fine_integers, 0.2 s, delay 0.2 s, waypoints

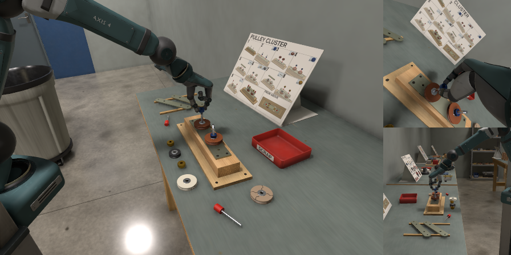R 410 -457 135, 0 0 -100, 59 -81 0, 5, tips 15 33 124, 16 62 125, 7 45 62. Base. Camera -323 -593 505, 84 20 -51, 19 -98 -7
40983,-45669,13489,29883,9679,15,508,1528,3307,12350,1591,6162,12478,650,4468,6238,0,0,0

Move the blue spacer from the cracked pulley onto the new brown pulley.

40976,-45757,12777,29880,9630,-46,0,1658,4256,12127,1700,5165,12142,647,4475,6237,16,-1,11
